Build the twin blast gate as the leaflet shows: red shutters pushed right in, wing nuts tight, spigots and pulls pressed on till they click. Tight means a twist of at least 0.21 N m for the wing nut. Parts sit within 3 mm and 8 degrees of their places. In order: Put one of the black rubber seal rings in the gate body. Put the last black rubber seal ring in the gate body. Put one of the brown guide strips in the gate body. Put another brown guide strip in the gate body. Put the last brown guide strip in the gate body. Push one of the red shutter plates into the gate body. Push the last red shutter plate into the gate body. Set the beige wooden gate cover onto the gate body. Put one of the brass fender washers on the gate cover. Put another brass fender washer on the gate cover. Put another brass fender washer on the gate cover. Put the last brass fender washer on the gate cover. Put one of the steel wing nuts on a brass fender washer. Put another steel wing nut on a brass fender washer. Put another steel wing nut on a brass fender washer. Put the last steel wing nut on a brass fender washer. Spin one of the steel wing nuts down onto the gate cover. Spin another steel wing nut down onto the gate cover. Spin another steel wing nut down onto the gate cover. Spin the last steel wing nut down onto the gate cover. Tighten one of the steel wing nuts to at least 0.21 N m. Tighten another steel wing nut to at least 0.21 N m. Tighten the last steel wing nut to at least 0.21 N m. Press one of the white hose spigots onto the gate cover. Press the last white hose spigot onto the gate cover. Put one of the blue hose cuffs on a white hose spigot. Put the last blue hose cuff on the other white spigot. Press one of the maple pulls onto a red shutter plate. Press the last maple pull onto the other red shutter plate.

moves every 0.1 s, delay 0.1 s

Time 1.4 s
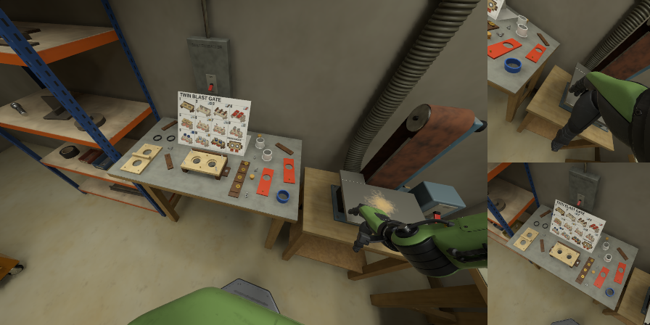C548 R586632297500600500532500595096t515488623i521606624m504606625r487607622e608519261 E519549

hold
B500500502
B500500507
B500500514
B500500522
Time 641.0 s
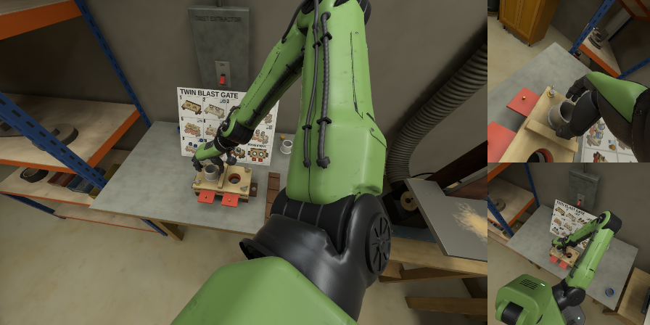C551 R468624340499600503402499517063t515507625i523585626m506586626r490540566e536518343 E451552

R500472499e501476499
R501472500e501476499
R502474500e501477499
R502475500e500478500
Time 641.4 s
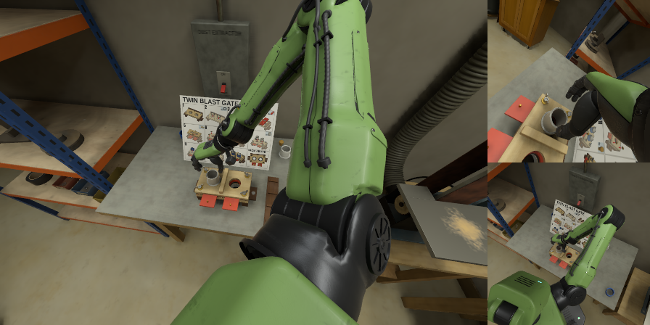C551 R467623340498600504402498517063t515507625i523585626m506586626r490540566e536517343 E451552

R502476500e500478500
R502478500e499479500
R502484500e499482501
hold
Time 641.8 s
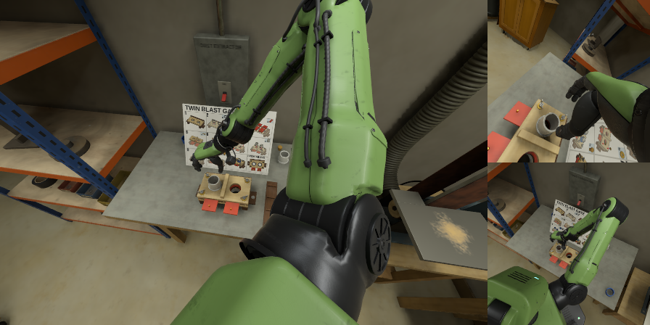C551 R467623340499600504402498517063t515507625i523585626m506586626r490540566e536517343 E451552

hold
hold
hold
hold
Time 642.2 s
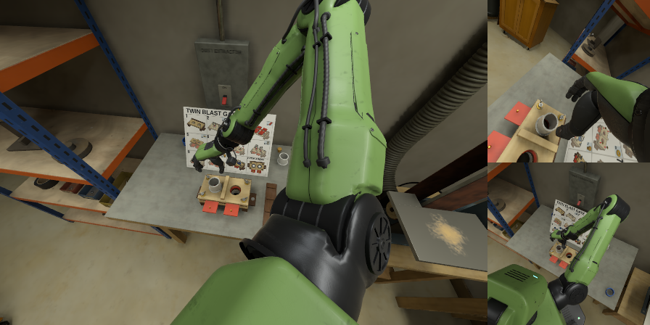C551 R468624340499600503402499517063t515507625i523585626m506586626r490540566e536518343 E451552

R500499500 B500500499
R500499500 B500500490
B500500473
B500500457
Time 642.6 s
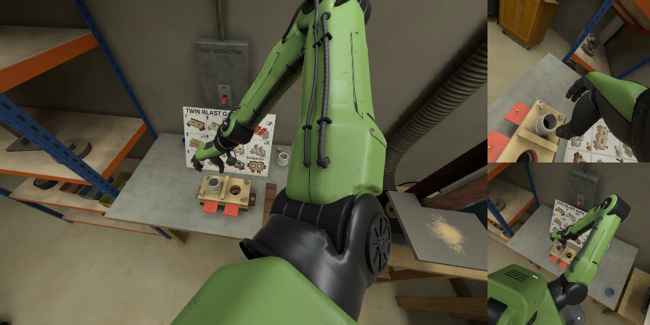C551 R468624340499600504402498517063t515507625i523585626m506586626r490540566e537518343 E451552

R502500500 B500500451
B500500457
B500500474
hold
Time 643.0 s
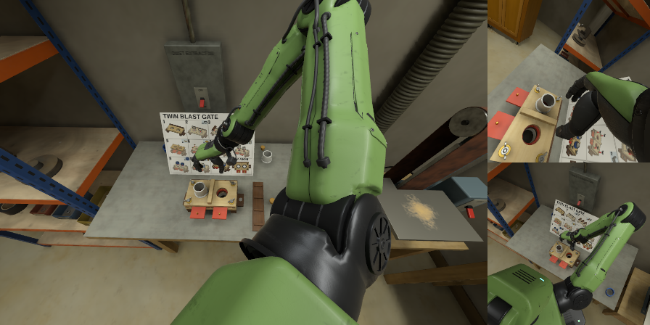C551 R468624340499600504402498517063t515507625i523585626m506586626r490540566e536518343 E451552

hold
R498499500
hold
hold
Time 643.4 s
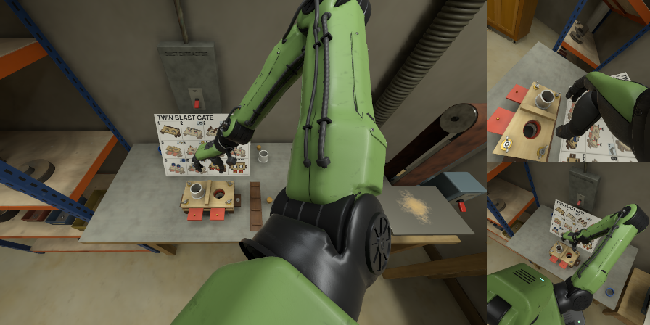C551 R468624340499600504402499517063t515507625i523585626m506586626r490540566e537518343 E451552

hold
hold
hold
R502502500501501501500t500499500i500502500m500501500
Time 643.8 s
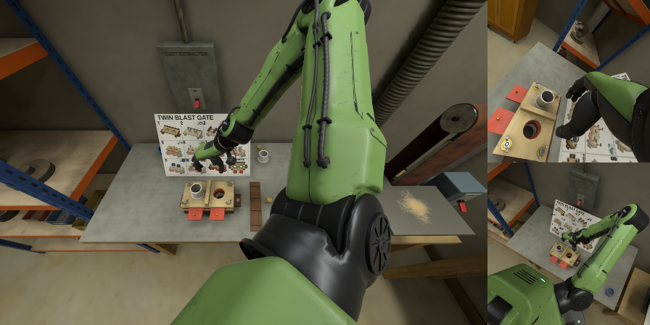C551 R468624340499600504402498517063t515507625i523585626m506586626r490540566e536518343 E451552

R504503501503503501500
R507505502505504501500
R509506503507505501500
R512507504508507501500
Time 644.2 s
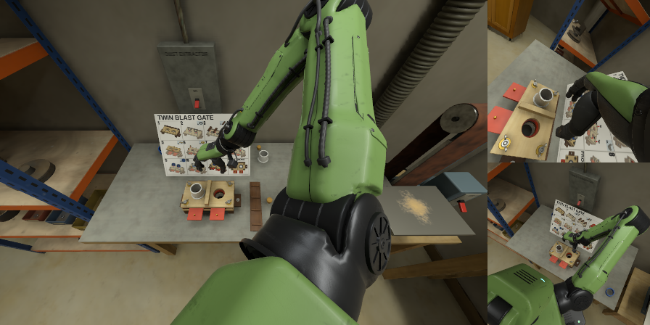C551 R469625341498600508402496521065t515507625i523587626m506587626r490540566e538520344 E451552

R514507503508507501500
R511507503503505501500
R506508503498502501500
R501509504494499501500
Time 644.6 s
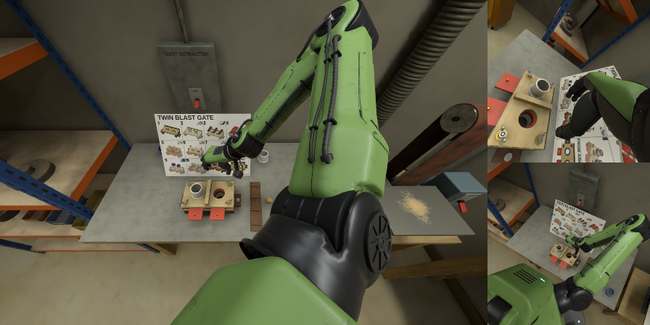C551 R474628343497599517405492529065t515507625i523587626m506587626r490540566e546528345 E451552

R498509504491497501500
R498507504490496501500
R499506503490496501500
R501505502489496501500
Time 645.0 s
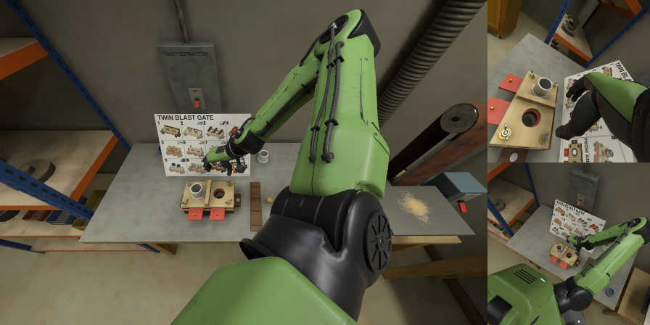C551 R474631344496600507404494527065t515507625i523587626m506587626r490540566e549530345 E451552

R502504502489497502500
R503503503490497502500
R504502503490497501500
R505501503489496501500
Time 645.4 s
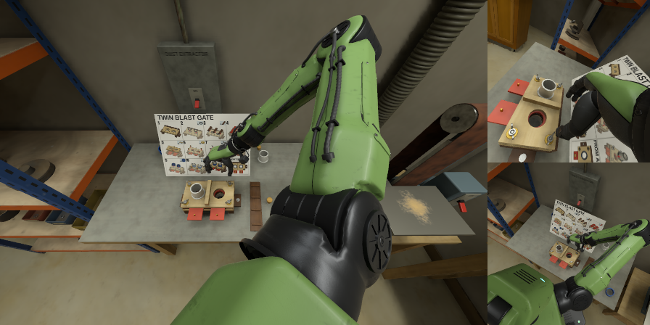C551 R475633345493599489403496522065t515507625i523587626m506587626r490540566e550532345 E451552

R506500504489496501500
R507499504490497501500
R508498503490497501500
R509497502490496501500
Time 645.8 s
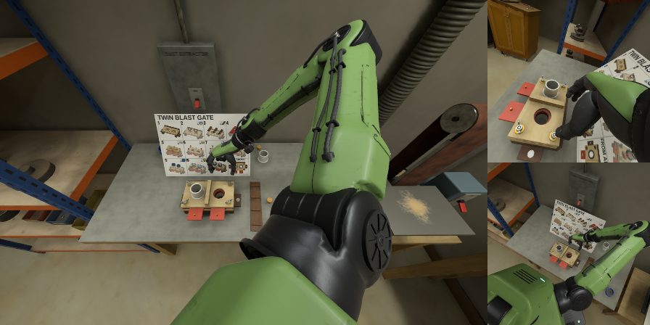C551 R477634346493597475402497518065t515507625i523587626m506587626r490540566e552534345 E451552

R511496503490496501500
R512496504490497501500
R515498505490498501500
R520502508491500501500
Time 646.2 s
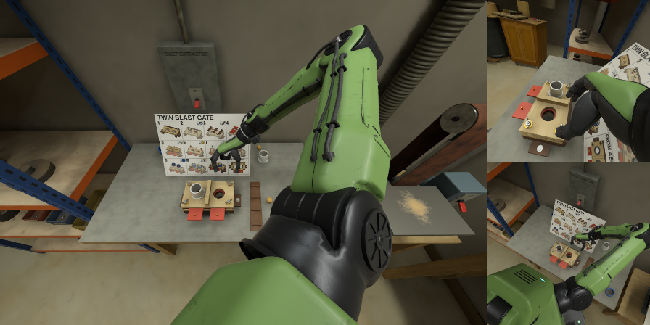C551 R482632346493591459401498513065t515507625i523587626m506587626r490540566e553536344 E451552

R524507510491502500500
R526509510492503499500
R526509509493503499500
R526508510494503500500
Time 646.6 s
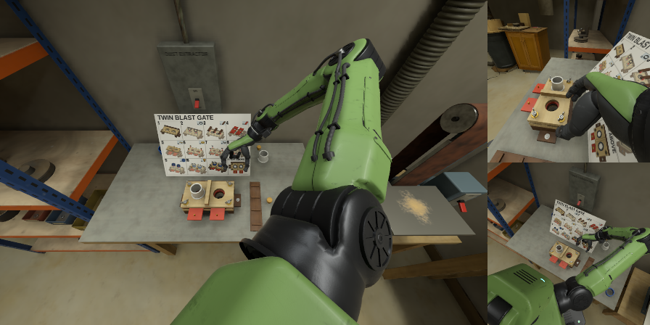C551 R492634350491585447401499515065t515507625i523587626m506587626r490540566e557541343 E451552

R527508510495503499500
R527509510497503499500
R526509511498503499500
R526508512499504498500
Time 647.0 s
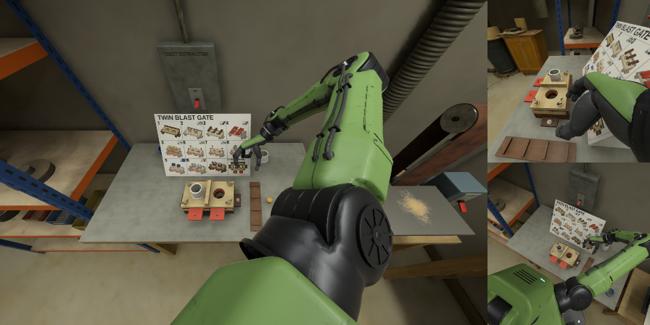C551 R502637353489581442402501519065t515507625i523587626m506587626r490540566e562546342 E451552

R525507512499504498500
R524507513500504498500
R523507514501504498500
R522507516503504498500
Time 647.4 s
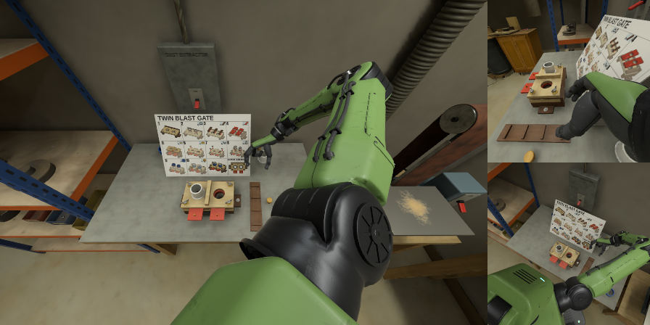C551 R514641359487580442403503525065t515507625i523587626m506587626r490540566e565550340 E451552

R521507517504504498500
R519507519505505497500
R516508520507505496500
R513508521510505496500
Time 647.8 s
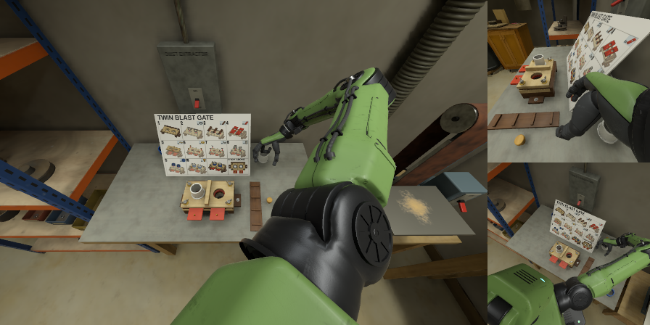C551 R523644367486584447405504532065t515507625i523587626m506587626r490540566e568552339 E451552

R509509522512505496500
R503509523513506496500
R498509522514506496500
R496509521514505495500
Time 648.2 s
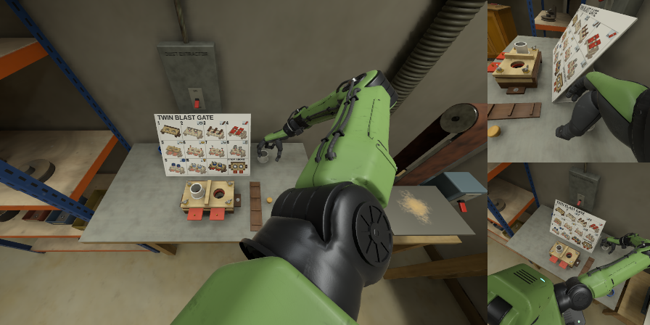C551 R527647376487591460408504539065t515507625i523587626m506587626r490540566e569553338 E451552

R495508520514504495500
R495507518514504495500
R496507516513504494500
R496505514512504494500
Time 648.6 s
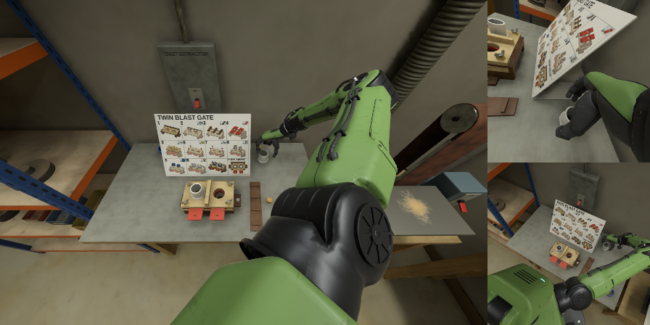C551 R526651386492598482412501547065t515507625i523587626m506587626r490540566e569552338 E451552

R496503513511503495500
R497501510508503497500
R498501506505502498500
R499500503503501499500
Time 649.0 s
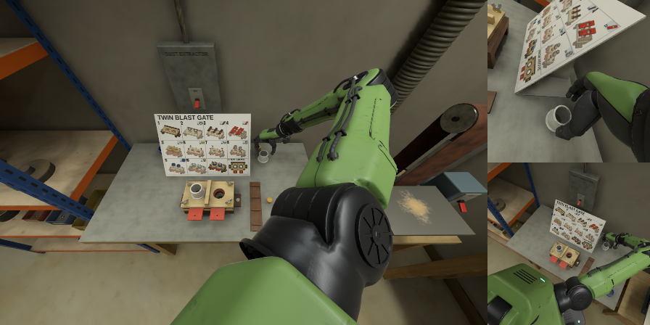C551 R525653392499600497414500551065t515507625i523587626m506587626r490540566e568552339 E451552

hold
hold
hold
R499502500
R500509500e499508500
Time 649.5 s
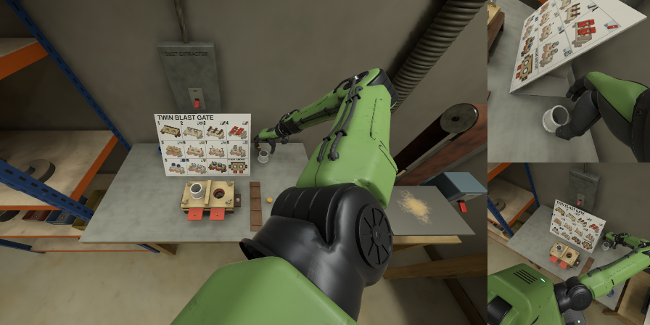C551 R525653393500600500415500552065t515507625i523587626m506587626r490540566e569552338 E451552

R500517500e499516500
R500521500e499521500
R499520500e499520500
R499514500e499514500
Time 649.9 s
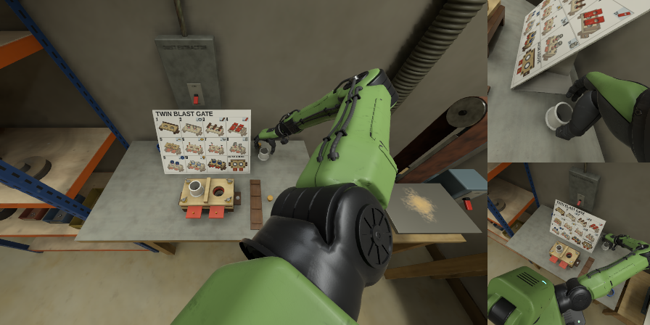C551 R525653393500600500415500552065t515507625i523587626m506587626r490540566e569552339 E451552

hold
R500500500
hold
hold
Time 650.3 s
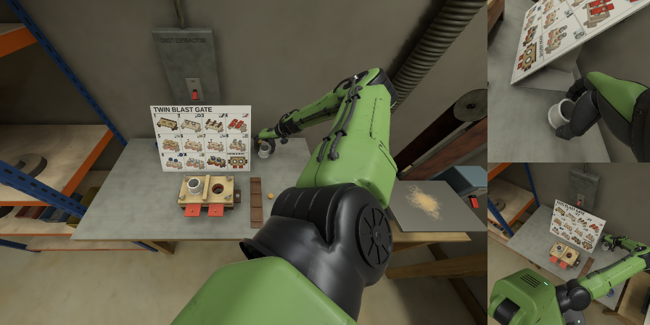C551 R524653393500600500415500552065t515507625i523587626m506587626r490540566e568552339 E451552

hold
Rt500504500i500496500m500495500
hold
Rt500504500i500496500m500495500
Rt500504500i500496500m500494500
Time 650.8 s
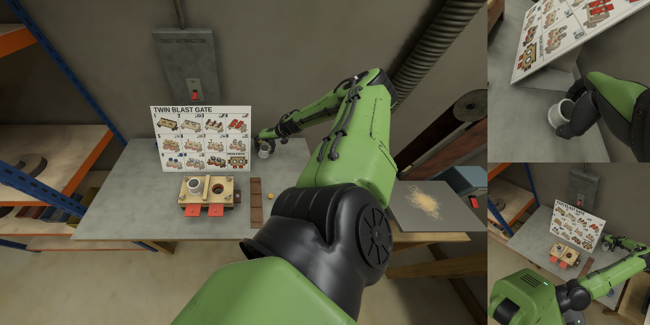C551 R524653393500600500415500552060t515509625i523584626m506584626r490540566e568552338 E451552

Rt500504500i500495500m500494500
Rt500504500m500494500
Rt500504500i500495500m500494500
Rt500504500i500495500m500494500
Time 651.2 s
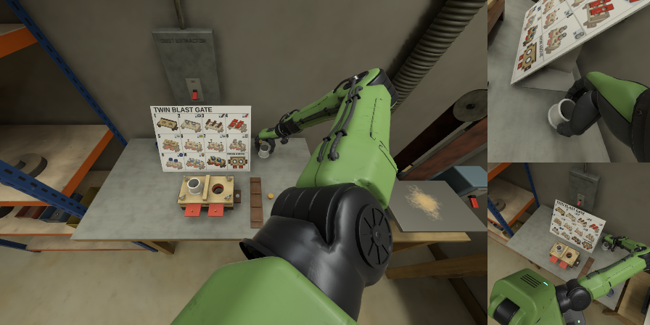C551 R524653393500600500415500552050t515514625i523579626m506577626r490540566e568552338 E451552

Rt500504500i500494500m500494500
Rt500500499i500494500m500499500
Rt500499500i500494500m500499499
Rt500503500i500499500m500497499
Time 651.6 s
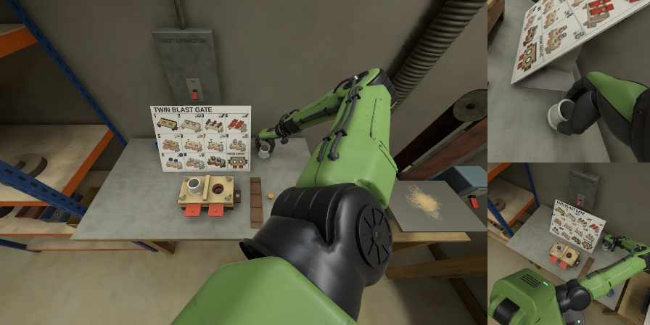C551 R524653393500600500415500552042t515515625i523573626m506572626r490540566e568552339 E451552

Rt501512499i500497499m500494498r500500498
Rt501519497i499495498m500491497r500500497
Rt501520496i499492498m500491497
Ri499491498m500490497r500500497
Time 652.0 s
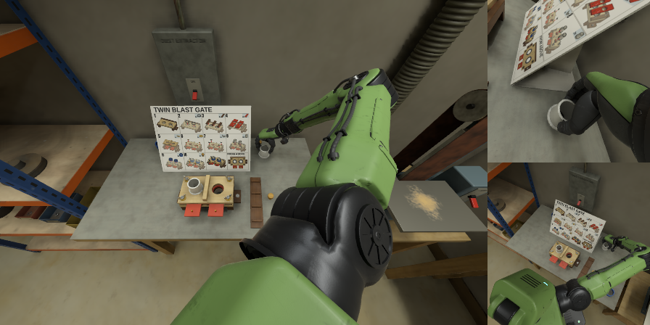C551 R524653393500600500415500552040t515516624i524572625m506571625r490540564e568552339 E451552

Rr500500497
hold
Rr500500497
hold
hold
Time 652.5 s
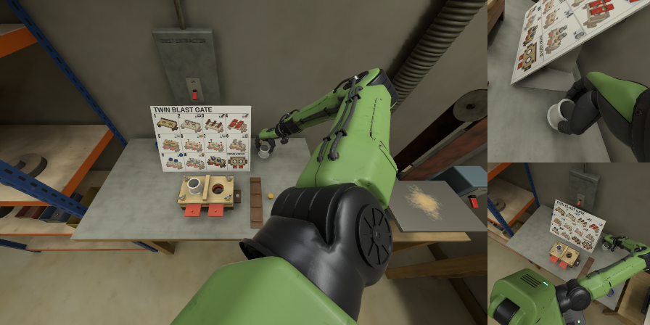C551 R524653393500600500415500552039t515517624i524572625m506571625r490540560e568552338 E451552

Rr500501498
R500495500e499495500
R500489500e499488500
R500482499r500501499e499482500
R500476499e499478500
